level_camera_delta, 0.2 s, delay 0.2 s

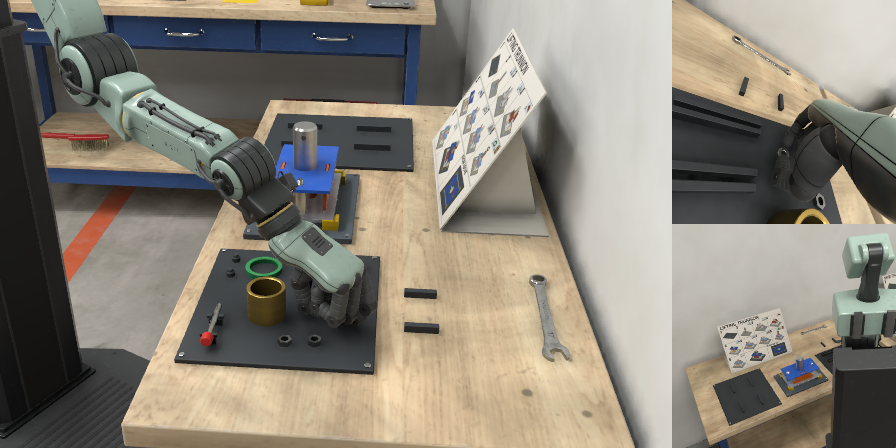R 5 656 914, 3 100 -2, 89 -4 -45, 6, tips 22 37 128, 24 71 130, 8 52 80, -14 50 71. Base. Camera 1512, 1 47 88, 100 -1 0

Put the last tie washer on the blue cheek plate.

R501496501500500500494t500503499i501496498m500501499r500501498 B500500500
